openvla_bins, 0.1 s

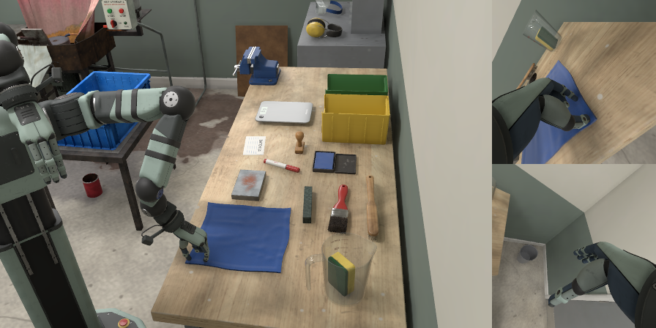R -361 -3 905, 7 82 57, 55 45 -71, 81, tips 13 -10 103, 18 89 104, 3 90 105, -11 90 102. L -135 259 1336, 8 82 57, -98 -5 20, 20, tips 13 -17 104, 13 -62 105, 5 -37 62, -8 -34 55. Camera 980, -7 -82 -57

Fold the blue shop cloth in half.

128 128 128 128 128 128 255 128 128 128 128 128 128 128 128 128 128 128 128 128 129 128 128 128 128 65 128 128 128 128 128 128 128 128 128 128 128 128
